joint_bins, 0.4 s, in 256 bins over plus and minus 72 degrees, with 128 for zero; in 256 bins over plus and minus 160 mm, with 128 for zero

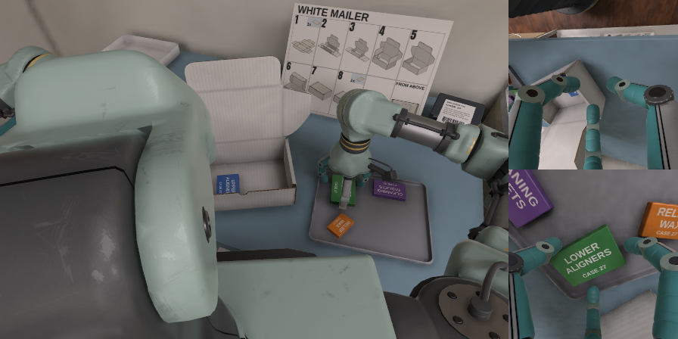R joints 71 49 -75 113 119 -118 -5, 450 -240 887, 0 0 -100, -28 96 0, 83, tips 0 -50 147, 43 25 146, -43 25 146. L joints 101 58 -91 117 -101 95 121, 429 214 1024, 0 -31 -95, -1 95 -31, 37, tips 0 27 147, 23 -13 146, -23 -13 147. Torso joints 356. Base. Camera -13 -47 1511, 65 3 -76, -3 -100 -6

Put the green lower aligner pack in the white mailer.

128 128 128 128 128 128 128 127 128 134 128 122 125 128 134 125 128 128 128 128 128 128 128 128 68 128 128 128 128 128 128 128 128 128 128 128 128 128
